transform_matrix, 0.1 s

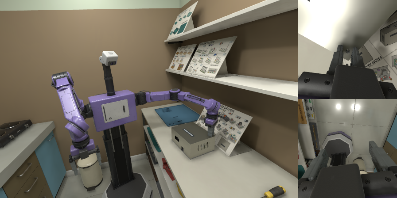R 500 -251 214, 0 0 -100, -1 -100 0, 94. L 563 528 134, 0 0 -100, -29 96 0, 21. Base. Camera 1103 -207 682, -85 43 -30, 47 88 -8
right matrix: 1.000 -0.006 -0.001 0.500 -0.006 -1.000 0.000 -0.251 -0.001 0.000 -1.000 0.214; gripper: 0.094
left matrix: -0.956 -0.294 0.000 0.563 -0.294 0.956 0.000 0.528 0.000 0.000 -1.000 0.134; gripper: 0.021
base: 0.000 0.000 0.000

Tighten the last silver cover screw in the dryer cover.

right matrix: 1.000 -0.006 -0.001 0.500 -0.006 -1.000 0.000 -0.250 -0.001 0.000 -1.000 0.214
left matrix: -0.956 -0.292 -0.001 0.562 -0.292 0.956 0.001 0.527 0.001 0.001 -1.000 0.139
